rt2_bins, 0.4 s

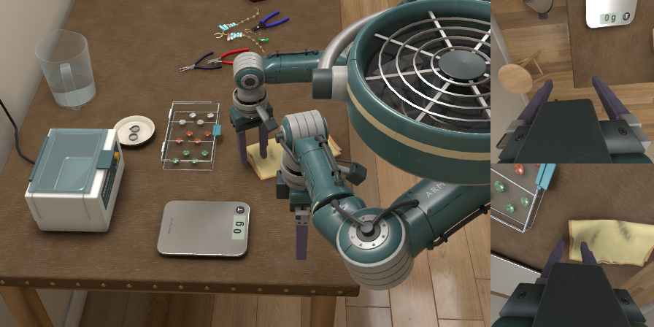R 391 -174 30, 0 0 -100, -90 -43 0, 34. L 290 129 161, 0 0 -100, 0 -100 0, 80. Camera 304 817 1046, 7 -69 -72, -100 -6 -4

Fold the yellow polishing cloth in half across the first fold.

0 128 128 129 127 129 128 147 128 128 128 128 128 128 0
